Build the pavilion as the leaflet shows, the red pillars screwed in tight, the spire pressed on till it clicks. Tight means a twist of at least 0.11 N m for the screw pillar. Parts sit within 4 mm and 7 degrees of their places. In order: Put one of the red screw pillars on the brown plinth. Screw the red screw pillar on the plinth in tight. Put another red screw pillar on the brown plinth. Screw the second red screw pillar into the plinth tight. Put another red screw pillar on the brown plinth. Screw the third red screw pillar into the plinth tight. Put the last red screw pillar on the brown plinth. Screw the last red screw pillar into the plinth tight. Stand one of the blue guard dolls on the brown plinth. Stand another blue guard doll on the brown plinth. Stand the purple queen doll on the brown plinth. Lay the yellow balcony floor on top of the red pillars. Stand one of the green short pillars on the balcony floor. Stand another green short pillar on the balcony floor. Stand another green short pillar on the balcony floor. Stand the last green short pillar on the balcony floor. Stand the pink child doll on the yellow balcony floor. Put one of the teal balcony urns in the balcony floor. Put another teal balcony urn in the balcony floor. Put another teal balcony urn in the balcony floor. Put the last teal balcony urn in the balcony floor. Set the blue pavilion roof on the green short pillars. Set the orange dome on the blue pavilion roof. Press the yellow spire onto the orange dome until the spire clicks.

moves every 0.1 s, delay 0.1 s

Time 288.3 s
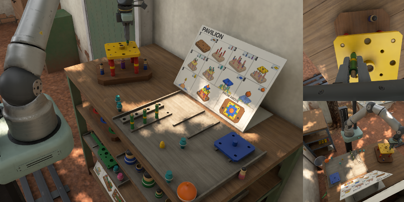C536 R467622555500600502525502403013e418538483

R500500500
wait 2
R499501499
R499502499
R499503500
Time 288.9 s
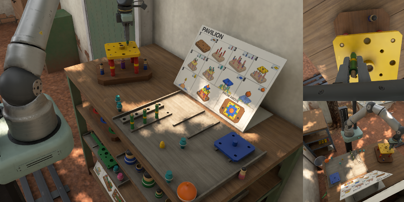C536 R467622554500600502525502403013e418538483

R499503501
R499502500
R499503500
hold
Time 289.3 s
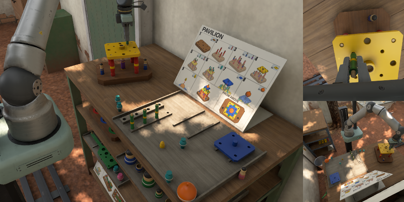C536 R467623554500600502525502403013e418538483

hold
hold
R499503500500500501500
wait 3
R500503500
hold
R500503501
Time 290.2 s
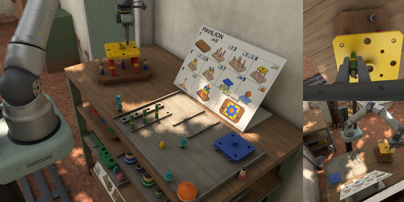C536 R467623554500600502525502403013e418538483

R501501501
hold
hold
hold
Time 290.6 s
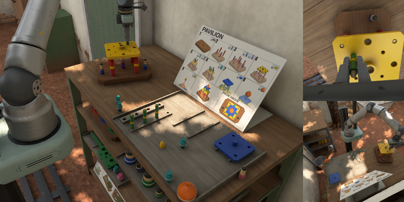C536 R467624554499600502525502403013e418538483

R500500500
R499501500
hold
R500502499
hold
R500502500
